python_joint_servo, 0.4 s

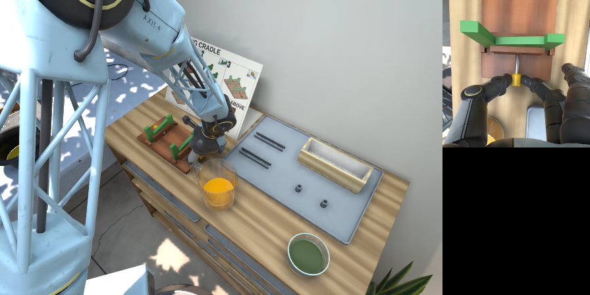R joints 36 32 -7 122 51 32 -33, 544 -299 43, 29 22 -93, 59 -81 -1, 12, tips 0 -19 175, 30 95 176, 0 17 178, -30 95 176. Torso joints 516. Base. Camera -10 -266 756, 62 -13 -78, -25 -97 -4
arm.servo_j([0.627, 0.563, -0.117, 2.127, 0.882, 0.565, -0.568])
arm.gripper.move(0.012)
arm.move_thumb(0.000, -0.019, 0.175)
arm.move_index(0.030, 0.095, 0.176)
arm.move_middle(0.000, 0.017, 0.178)
arm.move_ring(-0.030, 0.095, 0.176)
torso.move(0.516)
base.move(0.000, 0.000, 0.000)

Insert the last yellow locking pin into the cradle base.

arm.servo_j([0.657, 0.567, -0.077, 2.137, 0.938, 0.546, -0.624])
arm.gripper.move(0.000)
arm.move_thumb(0.000, -0.002, 0.168)
arm.move_middle(0.000, -0.011, 0.164)
arm.move_ring(-0.030, 0.095, 0.177)
